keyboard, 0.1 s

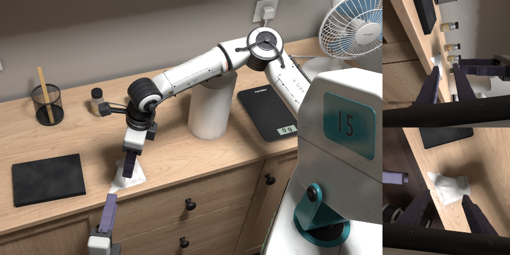R -70 1039 760, -13 99 1, 12 0 99, 71. L -110 1078 652, 8 8 99, 1 -100 8, 30. Camera 1962, 7 76 65, 100 -9 0

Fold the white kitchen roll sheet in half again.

R> a9 f8 s7 e1 l1 x34
